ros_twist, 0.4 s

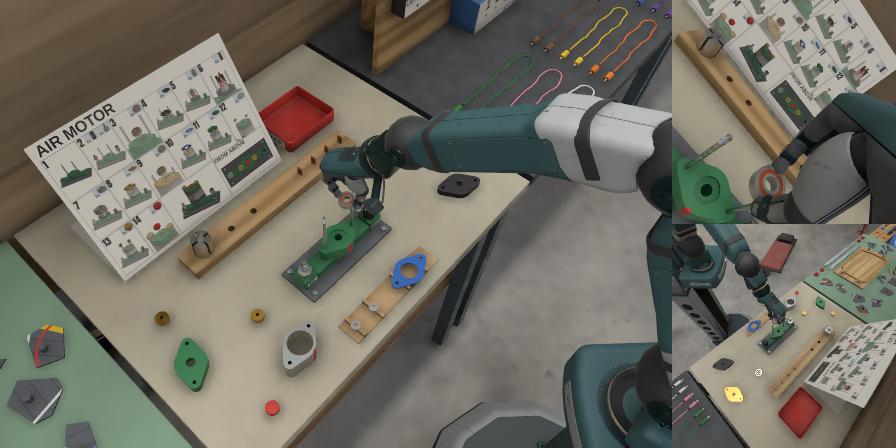R 479 -384 170, -5 -8 -100, 80 -60 1, 17, tips 15 20 124, 16 59 125, 7 45 63. Base. Camera 514 238 964, -2 -58 -82, -100 3 0

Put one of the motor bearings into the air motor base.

twist: {linear: {x: 0.016, y: 0.011, z: -0.125}, angular: {x: 0.00, y: 0.01, z: 0.04}}
gripper: {position: 0.001}
thumb: {thumb_x: 0.000, thumb_y: 0.000, thumb_z: 0.000}
index: {index_x: 0.000, index_y: 0.000, index_z: 0.000}
middle: {middle_x: 0.000, middle_y: 0.000, middle_z: 0.000}
cmd_vel: {linear: {x: 0.000, y: 0.000}, angular: {z: 0.000}}
